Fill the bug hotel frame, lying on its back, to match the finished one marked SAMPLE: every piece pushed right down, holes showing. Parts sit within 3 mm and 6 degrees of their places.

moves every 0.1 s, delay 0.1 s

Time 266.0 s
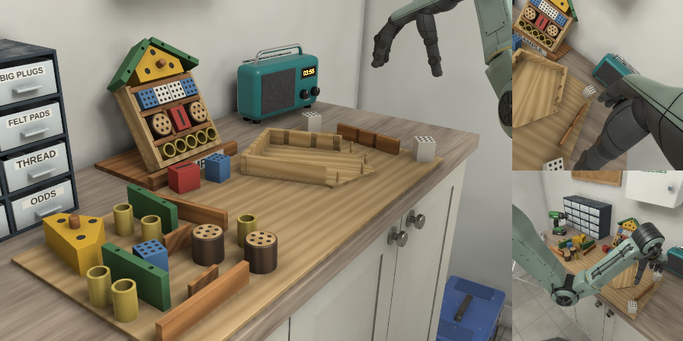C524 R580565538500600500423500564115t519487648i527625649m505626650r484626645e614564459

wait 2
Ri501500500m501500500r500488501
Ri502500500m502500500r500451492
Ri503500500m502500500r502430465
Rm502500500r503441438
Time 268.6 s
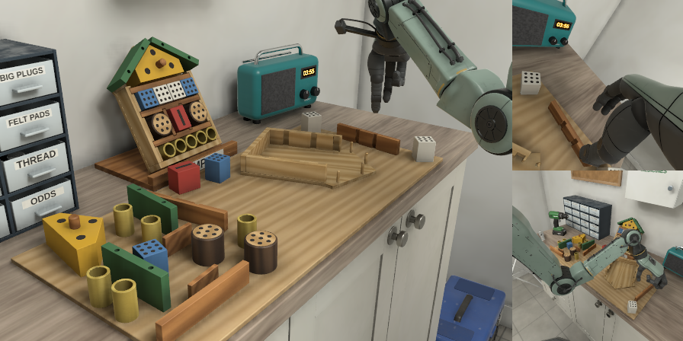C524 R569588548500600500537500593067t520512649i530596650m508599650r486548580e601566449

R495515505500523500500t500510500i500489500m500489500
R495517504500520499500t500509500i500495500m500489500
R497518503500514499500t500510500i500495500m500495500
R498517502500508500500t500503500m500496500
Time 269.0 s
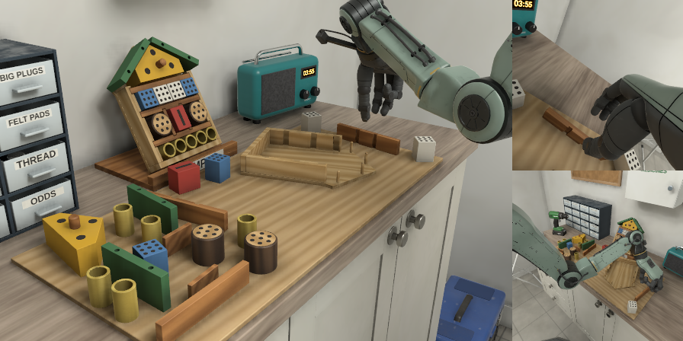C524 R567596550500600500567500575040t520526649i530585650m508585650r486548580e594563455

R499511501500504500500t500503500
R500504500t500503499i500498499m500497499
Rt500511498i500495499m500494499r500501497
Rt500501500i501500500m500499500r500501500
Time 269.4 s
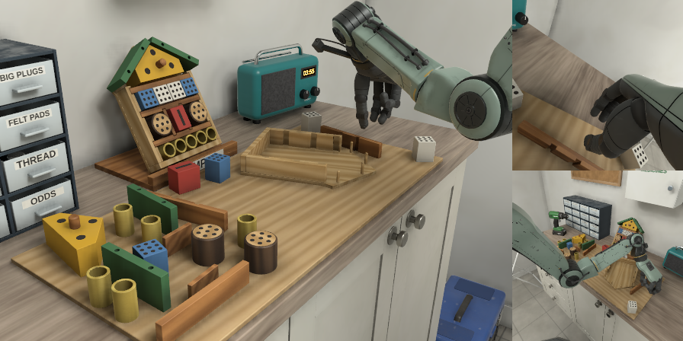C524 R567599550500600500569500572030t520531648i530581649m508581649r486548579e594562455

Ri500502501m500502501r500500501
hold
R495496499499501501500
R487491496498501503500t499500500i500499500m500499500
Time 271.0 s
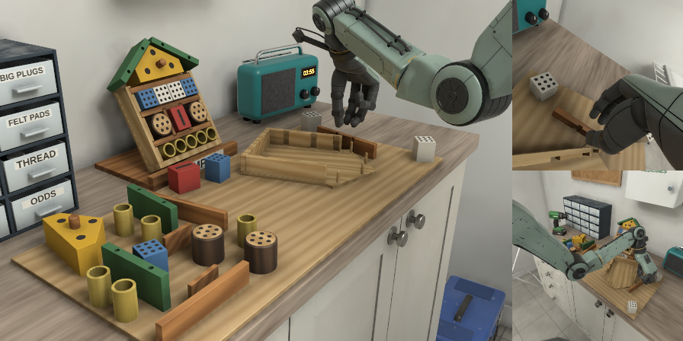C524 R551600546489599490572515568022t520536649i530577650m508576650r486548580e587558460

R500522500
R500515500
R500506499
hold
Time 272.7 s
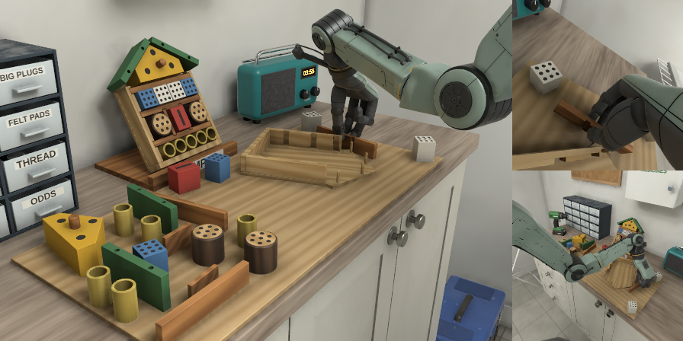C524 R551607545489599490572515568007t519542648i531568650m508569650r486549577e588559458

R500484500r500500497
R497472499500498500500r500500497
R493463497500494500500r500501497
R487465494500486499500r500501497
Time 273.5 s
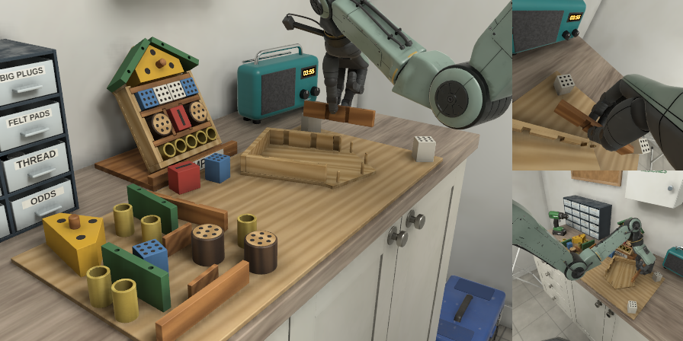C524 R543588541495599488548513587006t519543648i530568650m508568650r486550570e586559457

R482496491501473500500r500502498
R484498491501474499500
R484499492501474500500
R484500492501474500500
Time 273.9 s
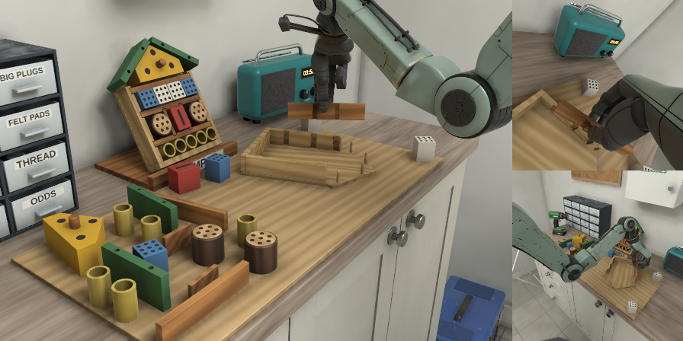C524 R536586537501599488509511599006t519543648i530568650m508568650r486552567e587561453

R484500492502474500500
R484500492502473501500
R485499492501473501500
R485500491501474501500
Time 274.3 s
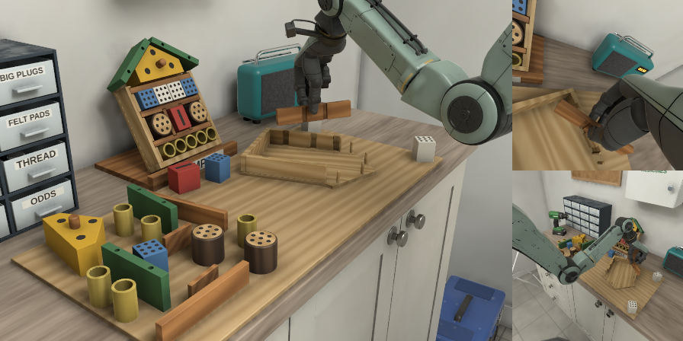C524 R528586533506600493463509593006t519543648i530568650m508568650r486552567e590563451

R484500491501474501500
R484501491501474501500
R483501491501474501500
R483503491501474501500
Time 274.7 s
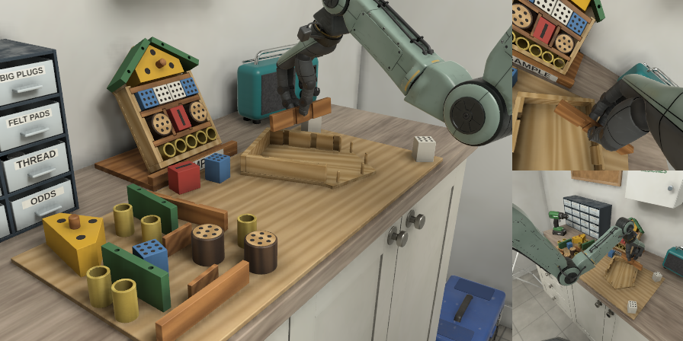C524 R521587529508600498430507571006t519543648i530568650m508568650r486552567e590563452

R482504490501474501500
R483506490500477501500
R484509491500480502500
R487512494500485502500
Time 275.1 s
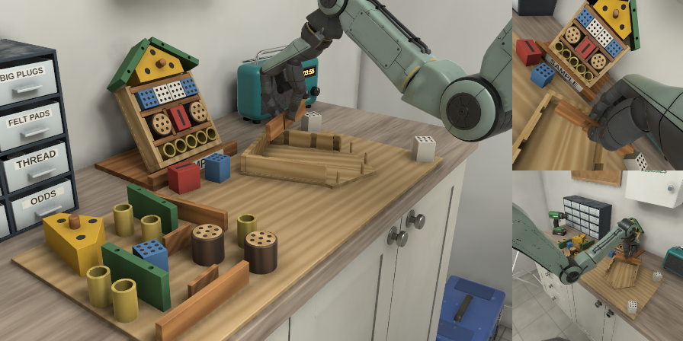C524 R513589525507600502408506540006t519543648i530568650m508568650r486552567e589562454

R492514496500492501500
R497511498500496500500
hold
R500500500
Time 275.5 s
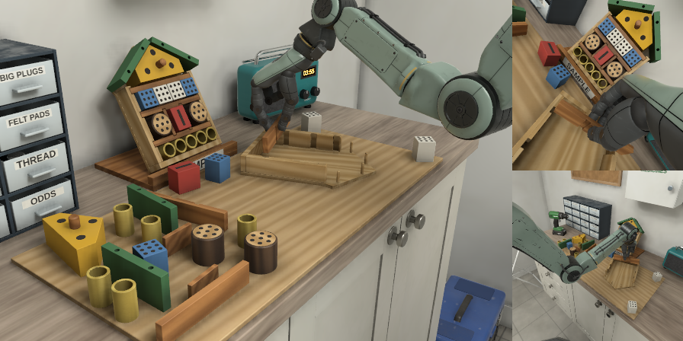C524 R510594523506600504404505528006t519543648i530568650m508568650r486552567e588561454

hold
hold
R501501499499501502500
R502503499498500504500
R502504499498500504500
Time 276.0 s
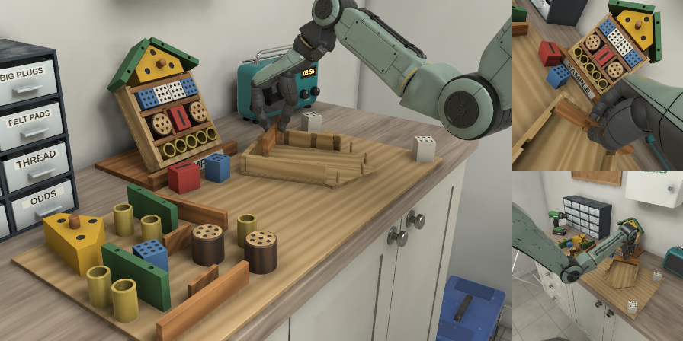C524 R510594523505600503404504529006t519543648i530568650m508568650r486552567e589562453

R501505500
R500505499
R499503498
R498502497
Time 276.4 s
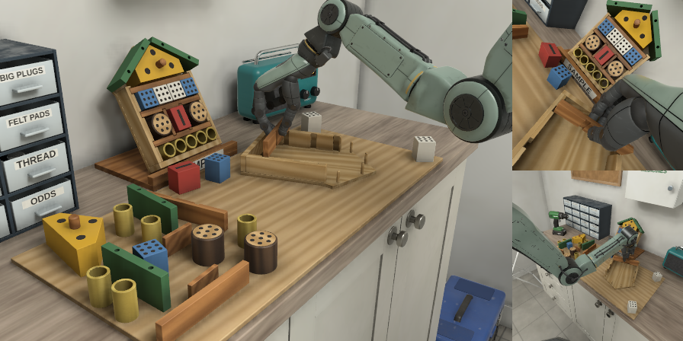C524 R511596523501600501404501529006t519543648i530568650m508568650r486552567e591563453

R499502499498500501500
R501503501496500501500
R501504501497500501500
R500505501
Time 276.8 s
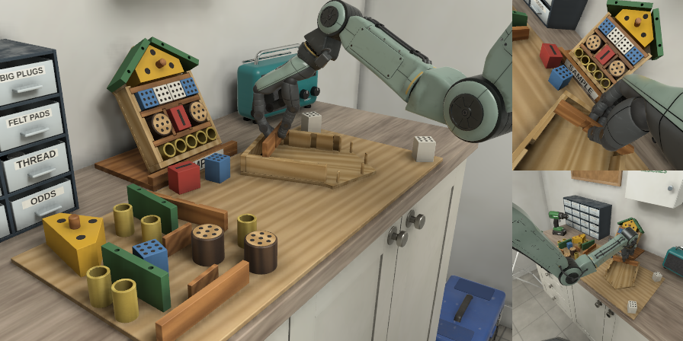C524 R510598522500600497404501529006t519543648i530568650m508568650r486552567e591562454

R500505500
R500505500
R501505500
R501506500
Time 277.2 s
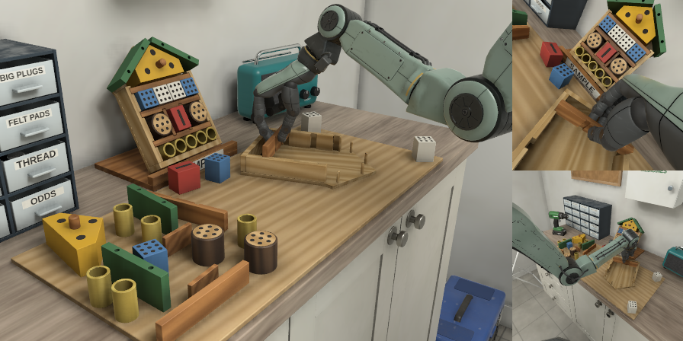C524 R510600522500600497404501529006t519543648i530568650m508568650r486552567e591562453

R500506500
R500505500
R500505500
R500504500
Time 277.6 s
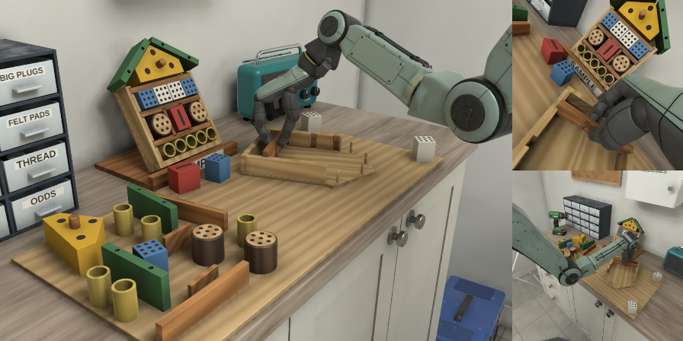C524 R510602522500600497404501528006t519543648i530568650m508568650r486552567e591563453

R500502500
hold
hold
Rt502520493i499488496m500490495
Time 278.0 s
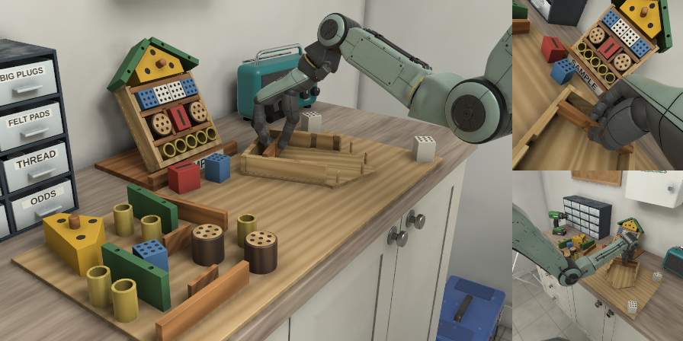C524 R510603522500600497404501529006t519543648i530568650m508568650r486552567e591563453

Rt501508497i499495498m500496498
Rt500499500i499500500m499500500
Ri499501500m499501500
Ri500501500m500501500
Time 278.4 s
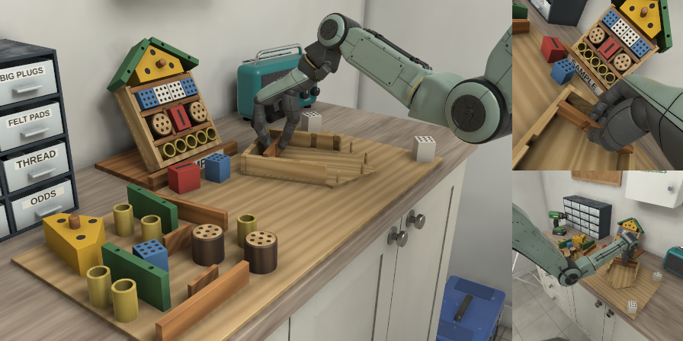C524 R510603522500600497404501529009t519541648i530569650m507569650r486552567e591563453

Rt500500499i500501500m500501500
Rt500499500i500502500m500502500
Rt500495500i500506500m500506500r500499502
Rm501505500r500498506
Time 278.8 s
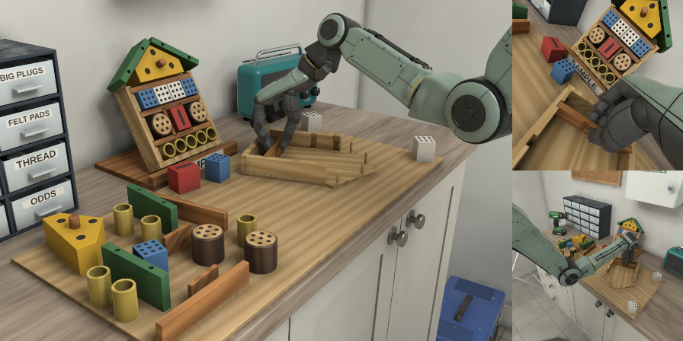C524 R510603522500600497404501529012t519540648i530571650m507571650r486552567e591563453

hold
R500500500t501500500m501503500r500499506
R499493499t501497500i501504499m500506500r500499506
R498482497t500494501i501507500m500511500r500499506
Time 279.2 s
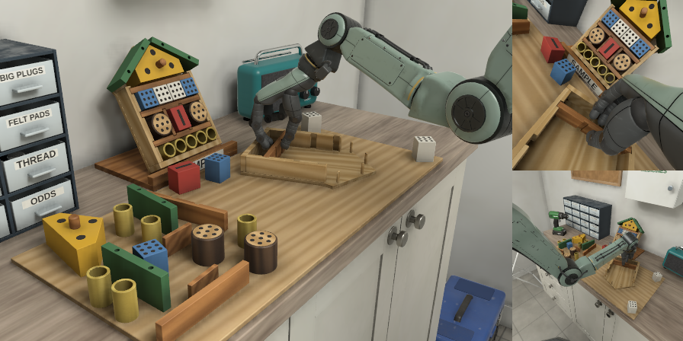C524 R510602522500600497404501529022t520536648i530577650m508577650r486550575e591563453

R493474488500499500500t500490500i501510500m500510500r500499504
R487472475r500499502
R481478463500499500500m500502500
R477487456500498499500
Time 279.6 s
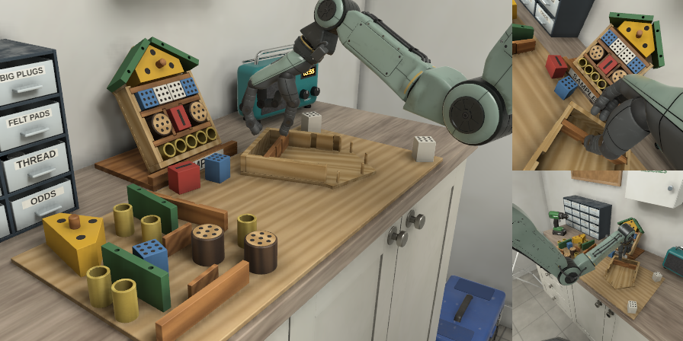C524 R506592515499600498404500528041t519527648i531586650m508587650r486549579e590563451

R474494453500498499500
R474497453500498500500
R475500453500497500500
R475500453500497500500
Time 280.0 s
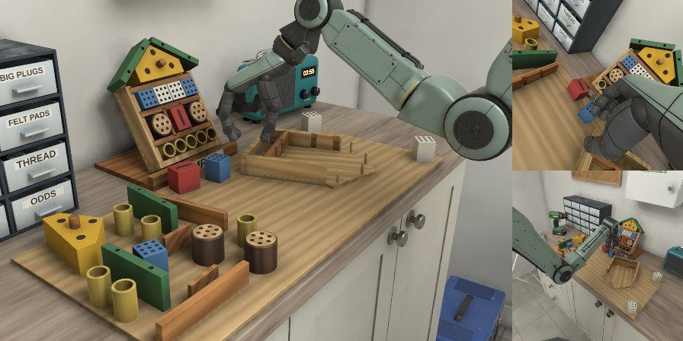C524 R495589491500600498403501524042t519526648i531587650m508587650r486548580e587566440

R475500453500498501500
R475500454499497501500
R475499454499497500500
R475499454500498500500
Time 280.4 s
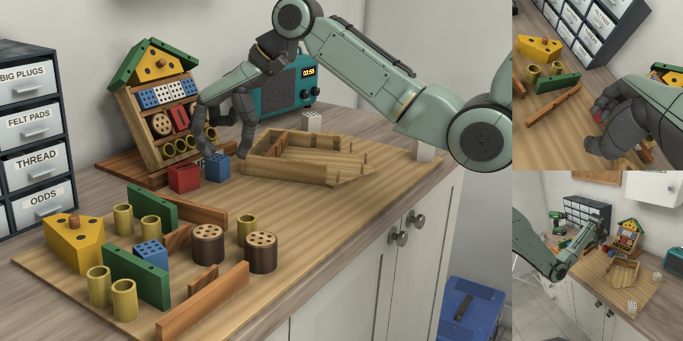C524 R484589469501600498402501520042t519526648i531587650m508587650r486548580e585566433

R475500453500497501500
R475500453500497501500
R475499453500497500500
R475499453
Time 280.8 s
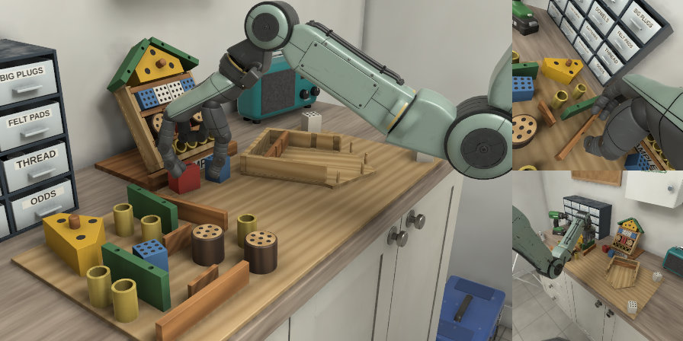C524 R475589451500600499401500517042t519526648i531587650m508587650r486548580e582566428

R476500454500498501500
R475500454500497501500
R475500453500497500500
R476500453500498500500
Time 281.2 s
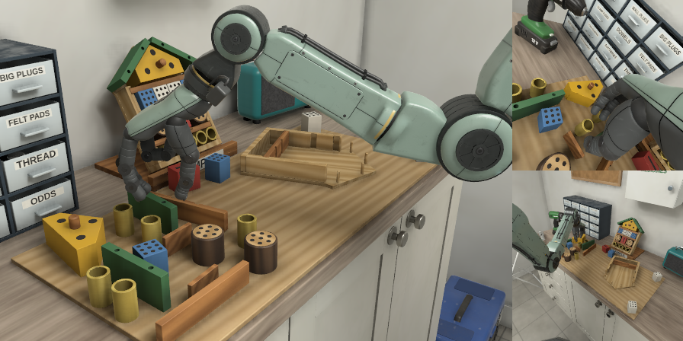C524 R464589430501600500401501513042t519526648i531587650m508587650r486548580e575564422

R476500453500498501500
R476502454500498501500
R479506460500498501500
R482511467
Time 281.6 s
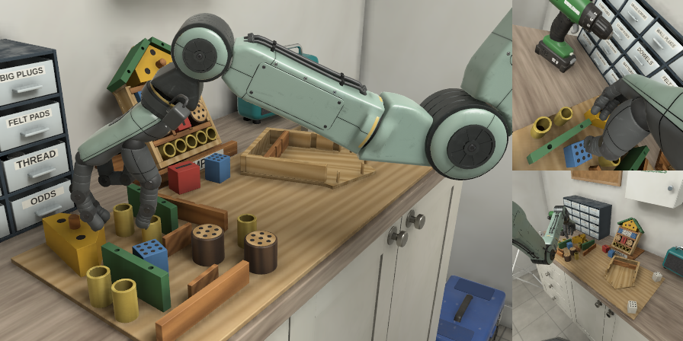C524 R454590409500600500401500510042t519526648i531587650m508587650r486548580e567560414

R488515479
R495515490
R499510497
hold
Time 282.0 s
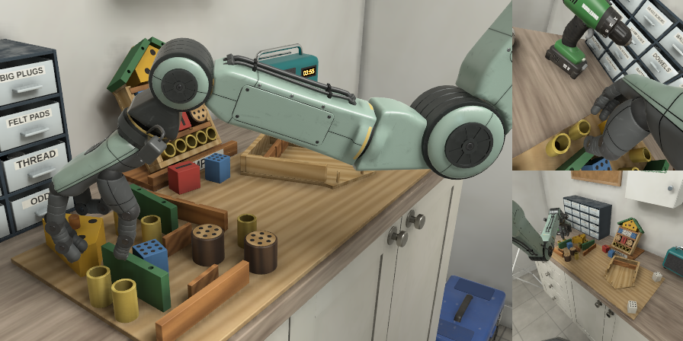C524 R450596400500600500400500510042t519526648i531587650m508587650r486548580e564558410

R501501501
hold
R500501500
R500505497
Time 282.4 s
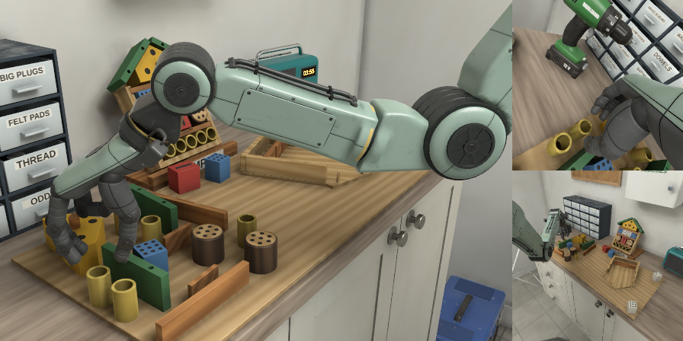C524 R450597400500600500400500510042t519526648i531587650m508587650r486548580e565558410

R500511494500499500500
R500514494
R500513496
R500508499
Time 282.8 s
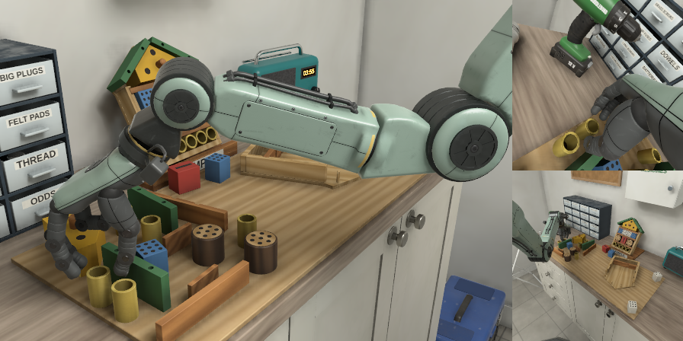C524 R450601398500600500400500509042t519526648i531587650m508587650r486548580e565558410

hold
R500500500
hold
Rt500501500i500499500m500499500
Rt500504500i500495500m500496500
Rm500495500
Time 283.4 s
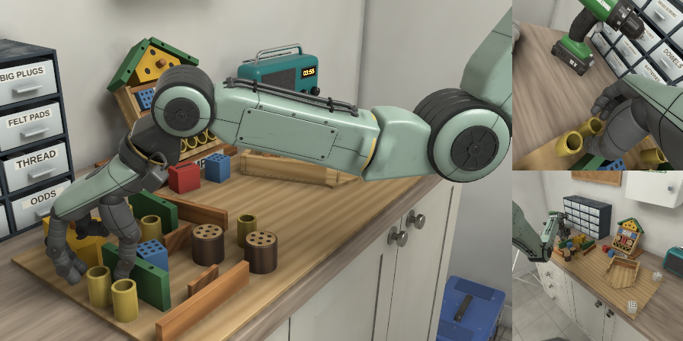C524 R450603398500600500400500509041t519526648i531586650m508586650r486548580e565558409

Rt500504500i500495500m500495500
Rt500503500i500495500m500495500
Ri500495500m500495500
Rt500503500i500495500m500495500
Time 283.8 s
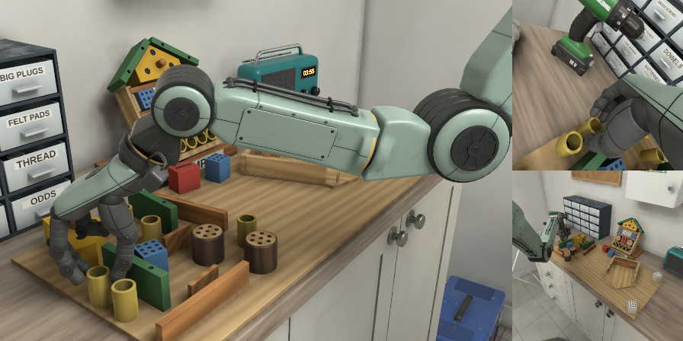C524 R450603398500600500400500509031t520531648i531580650m508580650r486548580e565558409

Ri500495500m500495500
Rt500499500i500494500m500499500
R500492500t500502499i499498499m500499499
R500481500t501512497i499496498m500496498r500500498
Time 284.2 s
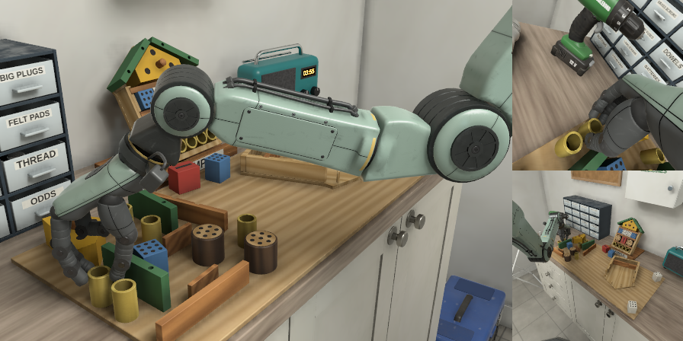C524 R450602398500600500400500509026t520530649i531574650m508576650r486548580e565558409

R500467501t502521495i498494497m499492497r500500496
R501458502t501516496i499494498m500493497
R507463514500501499500t501516496i499492498m500492497r500500496
R515475530t501517495i499490497m500491496r500500497
